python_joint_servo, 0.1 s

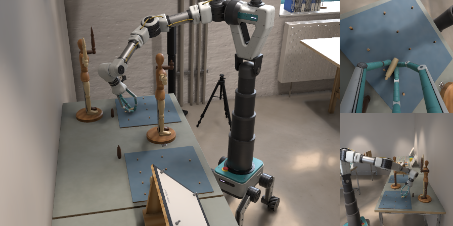R joints 75 48 -101 61 108 -87 -65, 505 -440 18, -41 19 -89, 28 96 8, 12, tips 0 -23 200, 6 4 200, -6 4 200. Torso joints 490. Base. Camera 1920 975 1050, -69 -56 -47, -63 78 0
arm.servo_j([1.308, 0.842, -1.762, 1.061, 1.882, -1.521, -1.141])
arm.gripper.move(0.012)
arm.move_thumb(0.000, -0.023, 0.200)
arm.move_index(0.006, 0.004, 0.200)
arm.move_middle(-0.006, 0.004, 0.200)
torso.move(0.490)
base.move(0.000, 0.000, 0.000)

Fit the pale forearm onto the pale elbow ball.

arm.servo_j([1.317, 0.852, -1.760, 1.078, 1.881, -1.529, -1.132])
arm.gripper.move(0.000)
arm.move_thumb(0.000, -0.012, 0.197)
arm.move_index(0.003, -0.005, 0.197)
arm.move_middle(-0.003, -0.004, 0.198)
